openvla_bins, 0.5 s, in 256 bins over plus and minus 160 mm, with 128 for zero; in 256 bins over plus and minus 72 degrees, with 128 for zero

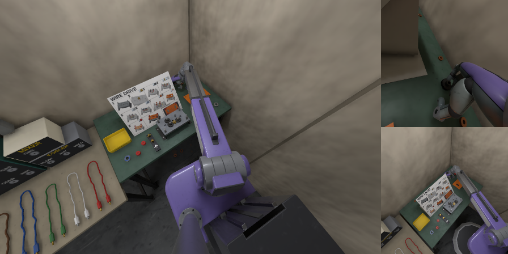R -129 -338 1097, 0 51 86, -96 -23 14, 25, tips 16 17 106, 16 79 106, 6 36 87, -9 32 79, -18 32 70. Base. Camera 826, 0 -50 -86

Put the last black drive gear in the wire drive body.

105 120 151 128 133 135 68 128 128 128 128 128 128 128 128 128 128 128 128 128 128 128 128 128 128
